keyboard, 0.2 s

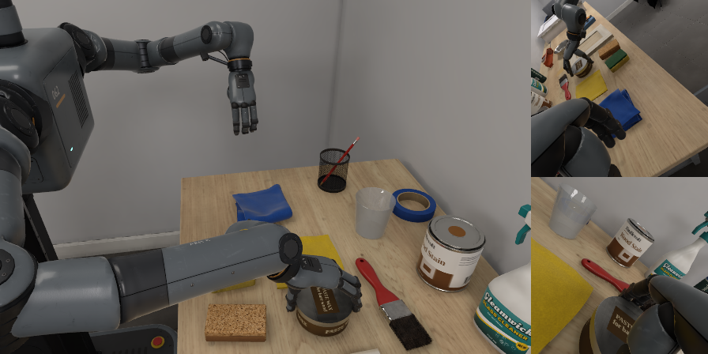R 104 606 491, 14 99 2, 98 -15 16, 96, tips 18 -11 122, 29 107 123, 6 108 124, -18 103 121. L -76 472 978, -5 98 19, -23 -20 95, 50, tips 17 -13 124, 27 -80 125, 6 -80 124, -16 -80 121. Camera 642, 0 55 83, 100 0 0

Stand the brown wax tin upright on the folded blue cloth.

R> r21 x8
